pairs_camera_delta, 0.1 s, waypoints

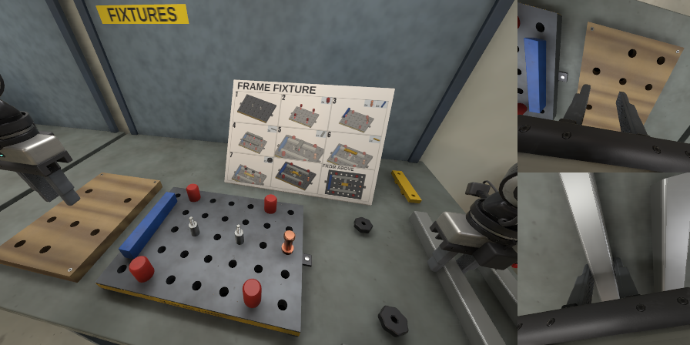R 365 182 380, 0 79 61, 98 14 -17, 30. L -378 44 372, 0 80 60, -98 -12 15, 40. Base. Head -6 37. Camera 393, 0 -80 -61

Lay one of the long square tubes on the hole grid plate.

R: position x=-1 y=-6 z=-5 grip=-13 | L: position x=+0 y=+0 z=+0 rotation rx=+0.2 ry=+0.3 rz=+0.3 | base forward=-1 left=+0 turn_left=+0.0
